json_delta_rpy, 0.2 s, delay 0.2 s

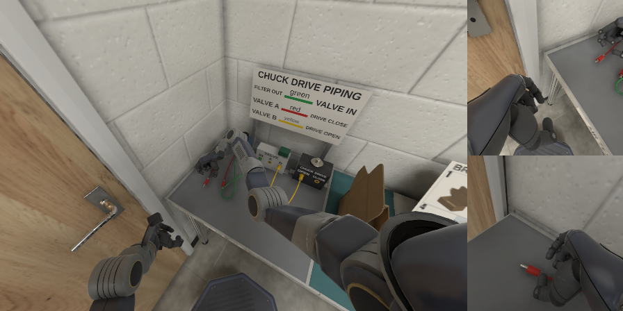R 572 16 34, -34 18 -92, 48 88 0, 15, tips 17 26 107, 17 68 108, 6 44 74, -10 40 66, -22 39 60. L 316 130 93, 13 -57 -81, -75 -59 30, 15, tips 17 -26 106, 17 -68 107, 6 -43 74, -10 -40 66, -22 -39 59. Base. Camera 110 -15 674, 65 -14 -74, -20 -98 0

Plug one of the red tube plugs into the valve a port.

{"right": {"position": {"x": -3.4, "y": 1.6, "z": -13.9}, "rotation": {"roll": 0.0, "pitch": 0.0, "yaw": -0.3}}}
